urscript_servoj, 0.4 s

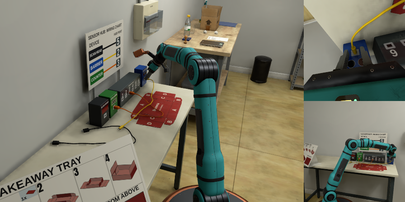R joints 114 20 82 26 63 -63, -205 -824 63, 24 -41 -88, 86 51 0, 34. Base. Camera 893 516 767, -58 -68 -45, -77 63 5
servoj([1.9844, 0.3552, 1.4240, 0.4556, 1.0945, -1.1038])
rq_move(175)
set_base([0.000, 0.000, 0.0000])

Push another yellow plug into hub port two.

servoj([1.9943, 0.3457, 1.4119, 0.4636, 1.1387, -1.1463])
set_base([0.000, 0.000, -0.0002])
